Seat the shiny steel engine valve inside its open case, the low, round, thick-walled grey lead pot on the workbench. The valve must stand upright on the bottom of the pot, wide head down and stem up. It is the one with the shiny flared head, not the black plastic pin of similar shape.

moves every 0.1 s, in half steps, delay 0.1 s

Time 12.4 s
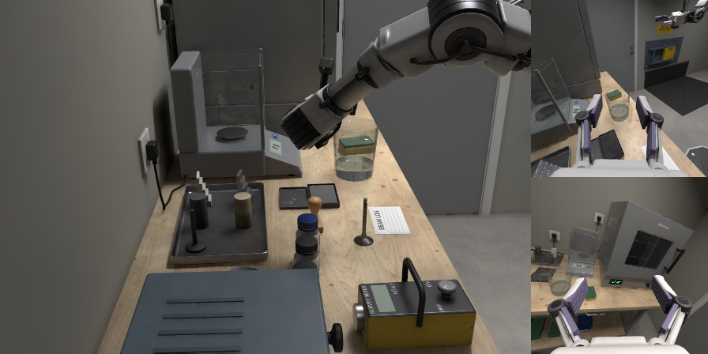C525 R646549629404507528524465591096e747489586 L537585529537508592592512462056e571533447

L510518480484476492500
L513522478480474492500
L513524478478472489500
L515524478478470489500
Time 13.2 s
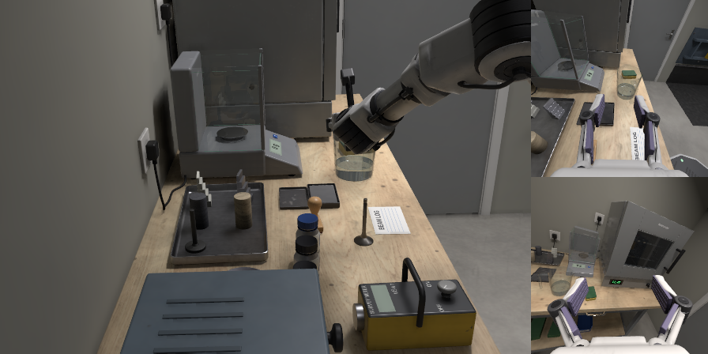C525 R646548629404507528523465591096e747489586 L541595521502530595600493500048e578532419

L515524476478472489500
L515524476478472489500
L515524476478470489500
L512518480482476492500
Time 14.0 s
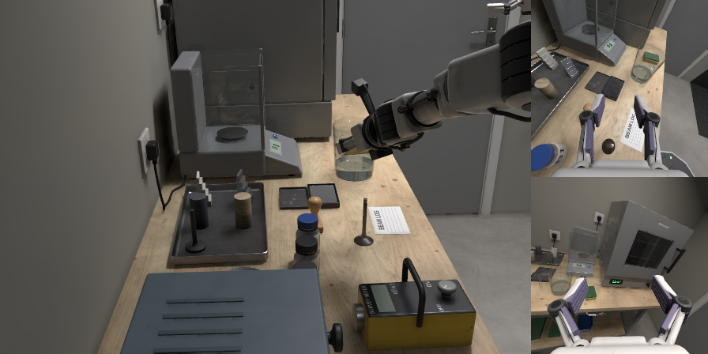C525 R646549629404507528524465591096e747489586 L544603515479550584594486532048e582538405

hold
L504500498498496498500
L502506498492490494500
L502512498488482490500
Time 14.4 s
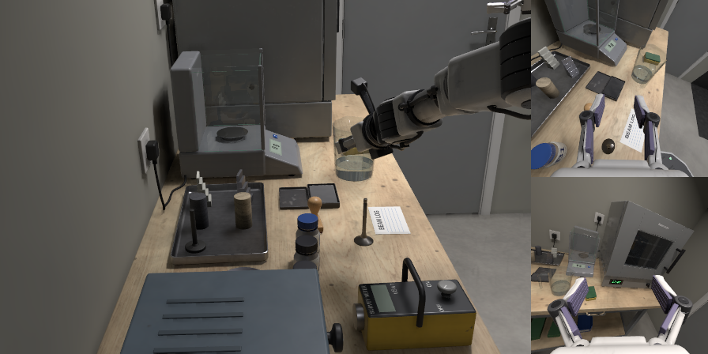C525 R646549629404507528524465591096e747489586 L544604515478551583593485534048e582538405

L502514498486476486500
L504520496484474486500
L504522494482474486500
L506524490480472488500
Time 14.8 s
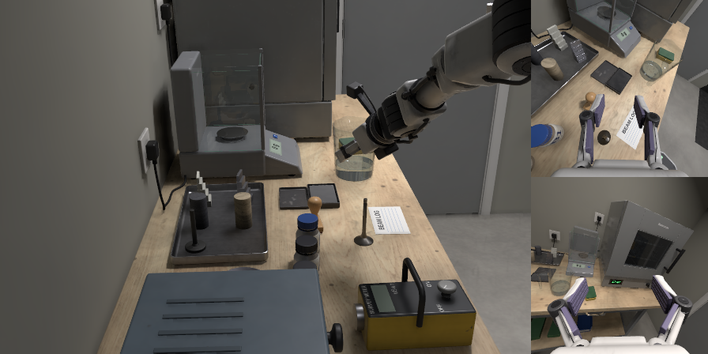C525 R646549629404507528524465591096e747489586 L544608514471562573584480550048e582529413

L508524488480472488500
L510526484478470489500
L510530480478470491500
L515530476476470491500
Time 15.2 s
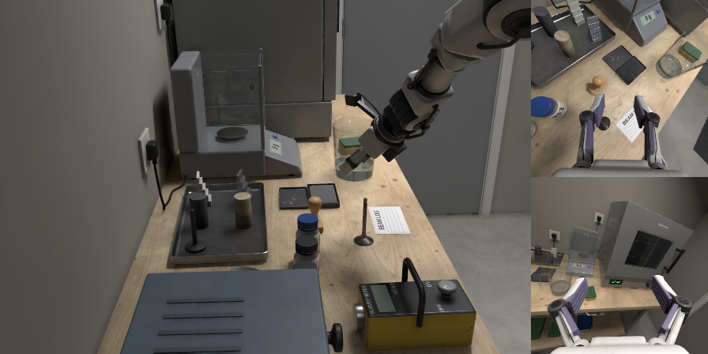C525 R646549629404507528524465591096e747489586 L545614512463574556570482569048e582520425

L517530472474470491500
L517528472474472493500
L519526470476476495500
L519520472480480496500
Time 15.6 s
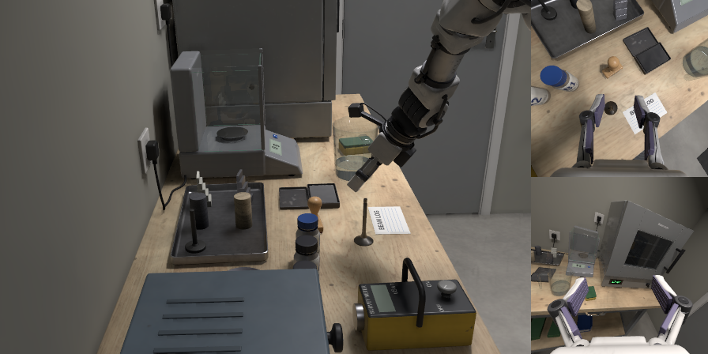C525 R646549629404507528524465591096e747489586 L548620506458584535553492584048e583514438

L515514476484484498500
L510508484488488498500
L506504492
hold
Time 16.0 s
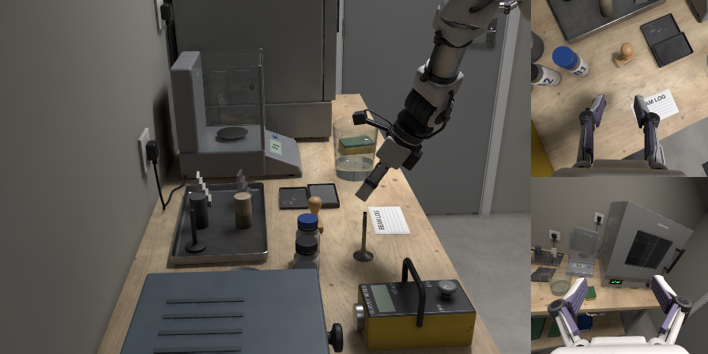C525 R646549629404507528524465591096e747489586 L550623502456587522544500590048e585511447

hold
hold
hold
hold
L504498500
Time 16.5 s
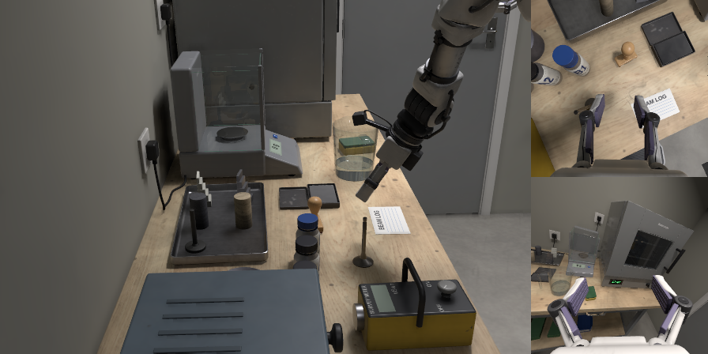C525 R646549629404507528524465591096e747489586 L550623502457587522544500590048e585511447

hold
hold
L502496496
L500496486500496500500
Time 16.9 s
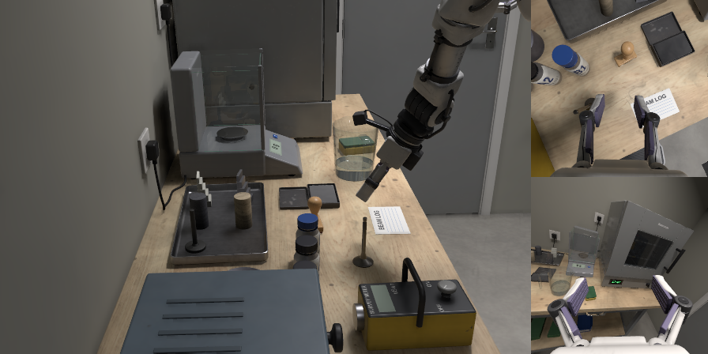C525 R646549629404507528524465591096e747489586 L550623503457587521544500590048e585511448

L499494472500492500500
L493494450500484502500
L490494432500478502500
L490498430500478500500
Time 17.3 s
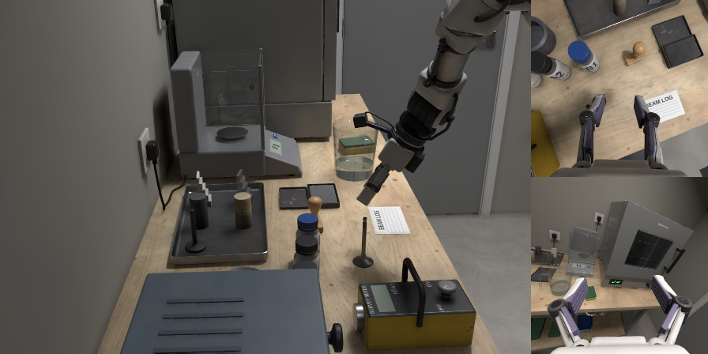C525 R646549630404507528523465591096e747489586 L549622495455587518537500593048e584513439

L492500436498480500500
L493502456498484500500
L495504474498488500500
L498502488
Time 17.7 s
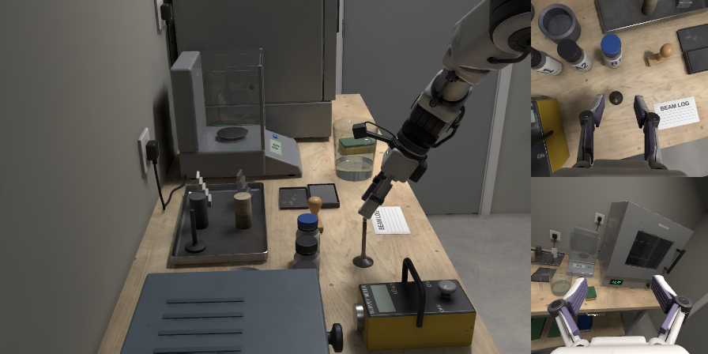C525 R646548629404507528523465591096e747489586 L547623484453588513525499597048e582523419

hold
hold
hold
hold
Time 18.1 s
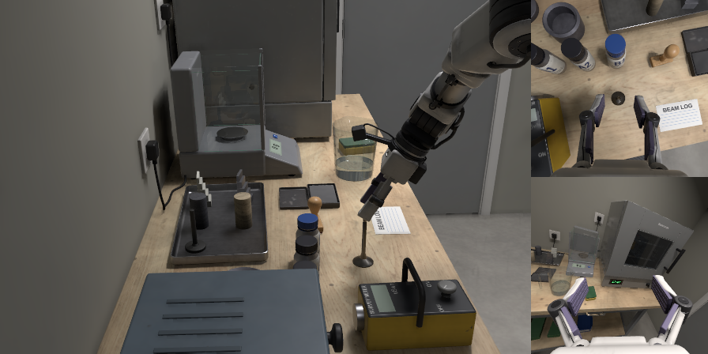C525 R646549629404507528524465591096e747489586 L547623483453588511523500597048e582525418

hold
L500504498
L500512498
L498524498
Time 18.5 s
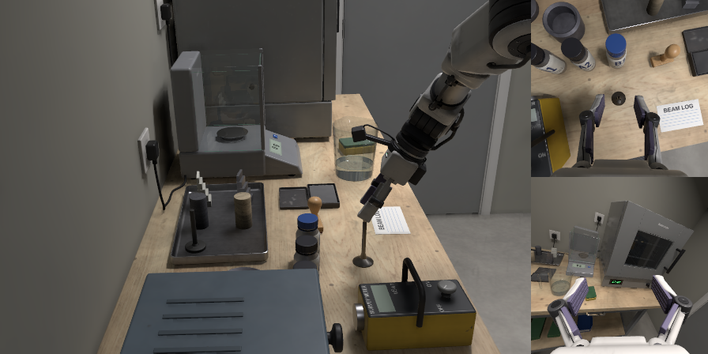C525 R646549629404507528524465591096e747489586 L547624483453587511523500597048e582525418

L496534498
L496540498
L498538500
L498532500
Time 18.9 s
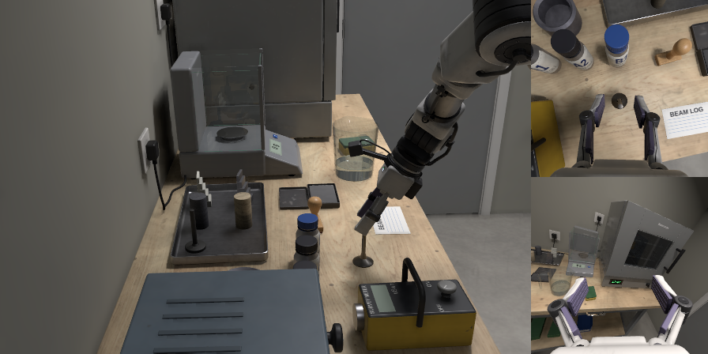C525 R646549629404507528524465591096e747489586 L545632483453588511523500597048e579527422

L498524500
L500514500
L502508498
hold
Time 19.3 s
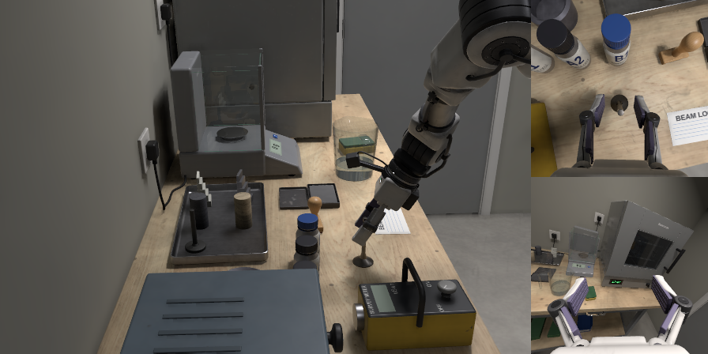C525 R646549629404507528524465591096e747489586 L545637483453588511523500597048e577529426

hold
hold
L502498500500500500460
L502498500500500500460
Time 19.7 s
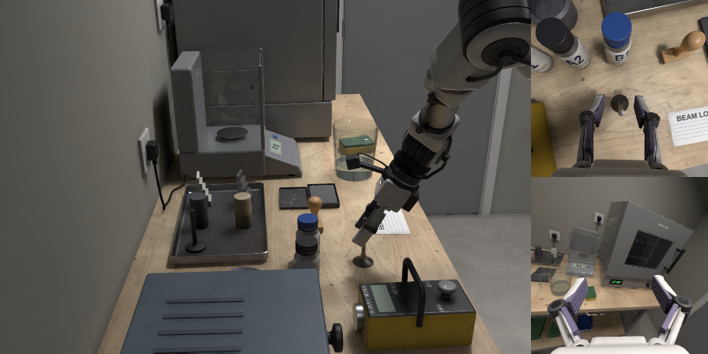C525 R646549629404507528524465591096e747489586 L545637483453588511523500597047e576529426

L502498500500500500460
L504498498500500500479
hold
hold
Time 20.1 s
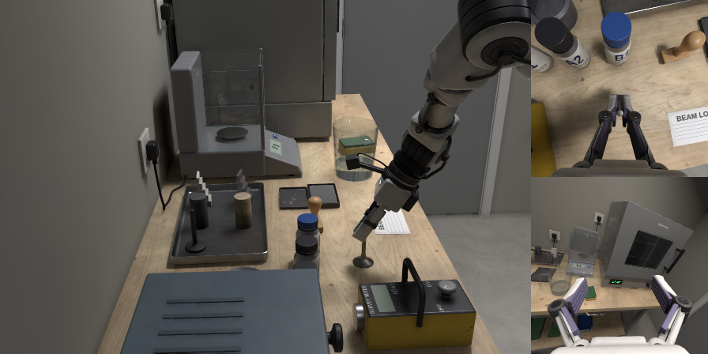C525 R646549629404507528524465591096e747489586 L545637483453588511523500597007e576529427

L502490500
L502476500
L500454498
L496432496500498502500
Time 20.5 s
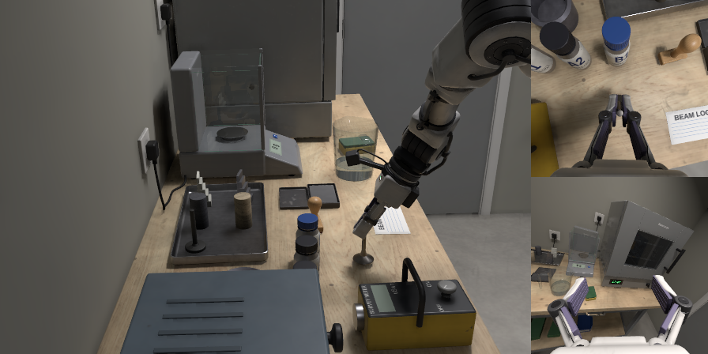C525 R646549629404507528524465591096e747489586 L545635483453588511523500597007e577529425

L488414490500496502500
L474402485500490500500
L457406477500486500500
L437414470500482500500
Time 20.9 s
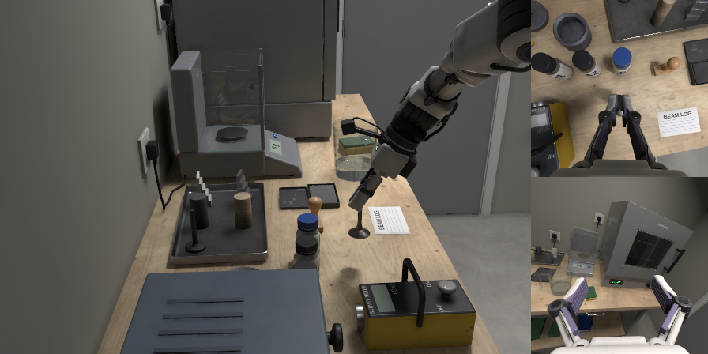C525 R646548629404507528523465591096e747489586 L541617481453588509519500598007e583526414

L423434462500480502500
L411450458498478502500
L405468454498478502500
L403482454498478502500
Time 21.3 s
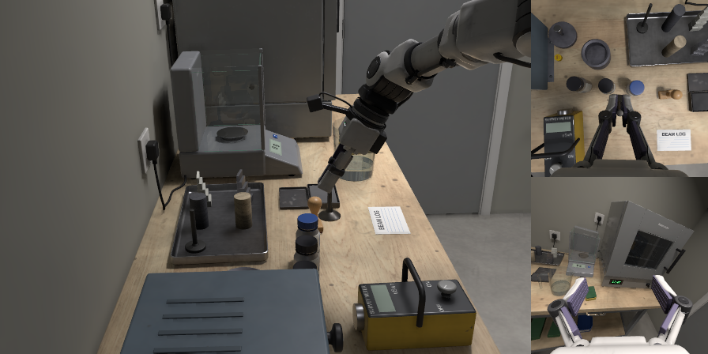C525 R646549629404507528524465591096e747489586 L524605473452588503505500600007e586524410

L401492452500478502500
L403496454500478504500
L403504454500480504500
L405514454498480504500
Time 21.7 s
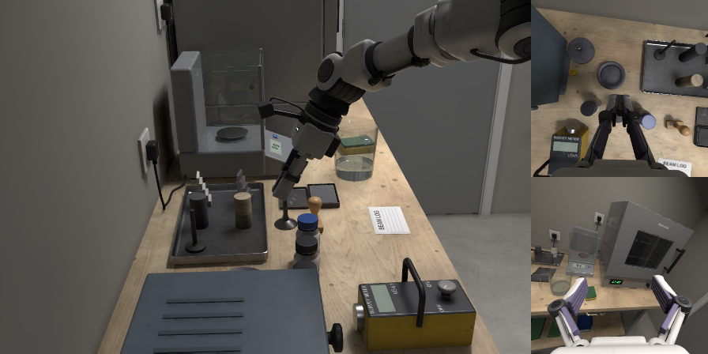C525 R646549629404507528524465591096e747489586 L503604464453588496490500599007e583525416

L417532460498482502500
L437554468498486504500
L461566479498490504500
L480566490
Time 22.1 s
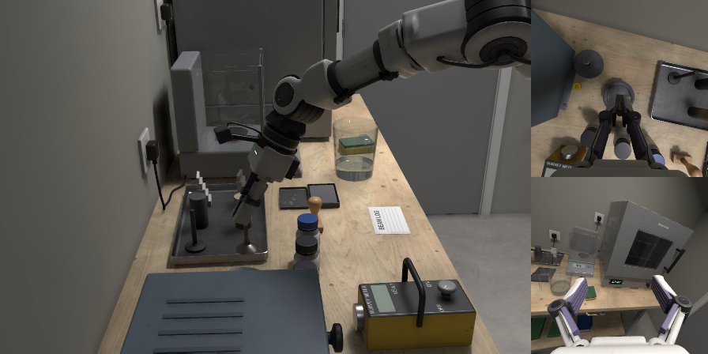C525 R646549629404507528524465591096e747489586 L487613456453588490479500598007e576529427

L496552496
L504536498
L506520498
hold
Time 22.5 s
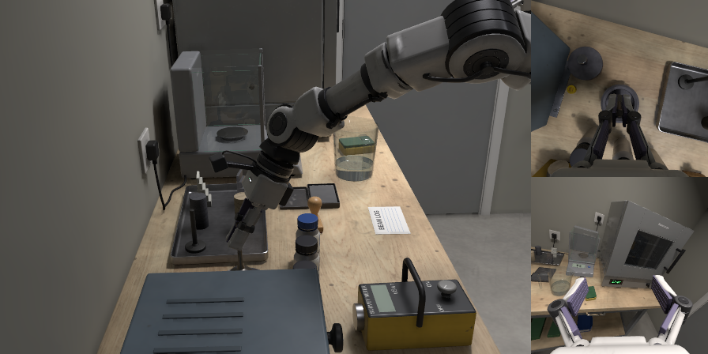C525 R646549629404507528524465591096e747489586 L485623455453587489478500597007e572535432

hold
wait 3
L506496500
hold
hold
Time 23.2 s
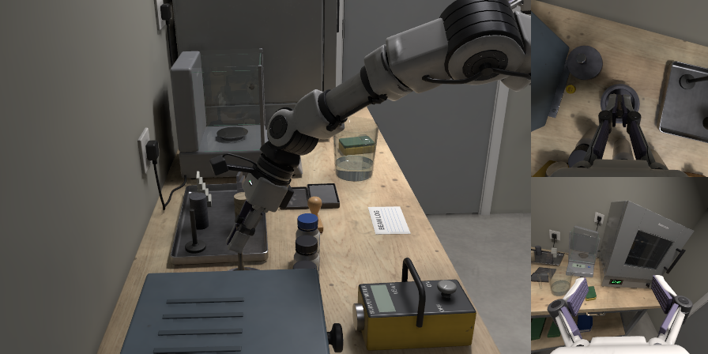C525 R646549629404507528524465591096e747489586 L485624455453587489478500597007e572535432

hold
L504498500
L504502502
L504506502
L506510502
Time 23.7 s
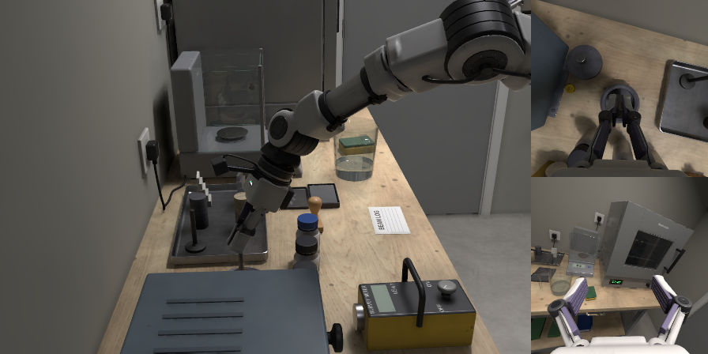C525 R646549629404507528524465591096e747489586 L485625456453587489478501597007e572536432

L506510502
L506508502
L504506502
L504508500
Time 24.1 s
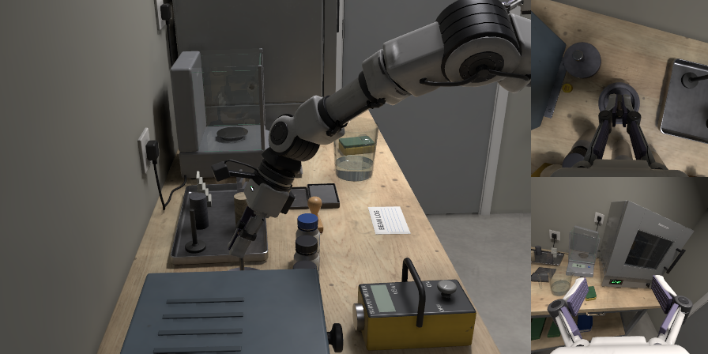C525 R646549629404507528524465591096e747489586 L486627456453587489477500597007e571537433

L504508500
L504508500
L504508502
L506508500
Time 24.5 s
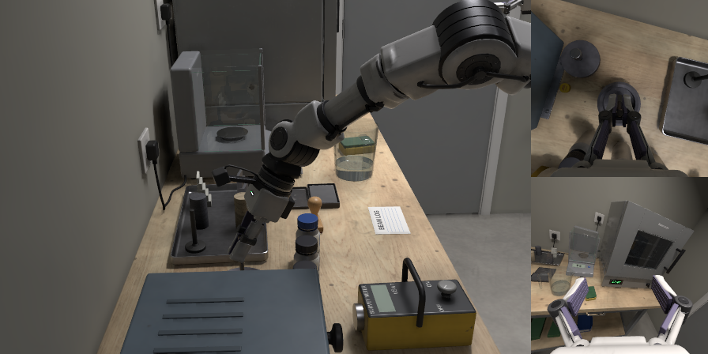C525 R646549629404507528524465591096e747489586 L485630456453587489478501597007e571538434

L506508500
L504508500
L504508500
L504508500
